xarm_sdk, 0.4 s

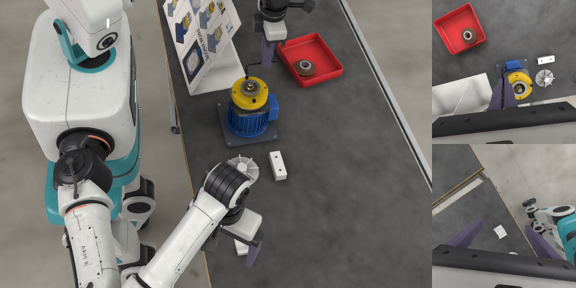R 320 -361 229, 0 0 -100, -83 55 0, 116. L 486 164 213, 0 0 -100, 6 -100 0, 4. Base. Camera 256 -760 1212, 6 55 -83, 100 -9 1
right.set_servo_cartesian([320.3, -360.8, 228.8, -179.8, 0.1, -123.6])
right.set_gripper_position(772)
left.set_servo_cartesian([485.6, 163.8, 213.0, 180.0, 0.3, 3.3])
left.set_gripper_position(25)
base.move(0.0, 0.0, 0.0)

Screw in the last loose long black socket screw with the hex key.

right.set_servo_cartesian([320.1, -360.5, 228.9, -179.8, 0.1, -123.5])
left.set_servo_cartesian([468.4, 189.0, 224.6, 180.2, 0.3, 49.5])
left.set_gripper_position(2)
